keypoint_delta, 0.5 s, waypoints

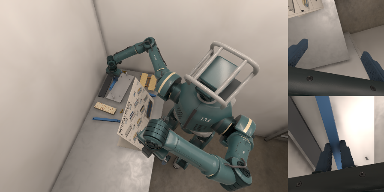R -235 973 812, 0 100 0, 94 1 -35, 17. L 35 618 149, 0 100 0, 74 0 -67, 110. Base. Camera 1073, 0 83 55, 100 0 0

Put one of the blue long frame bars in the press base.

R499521495517501493484501505 B500500500
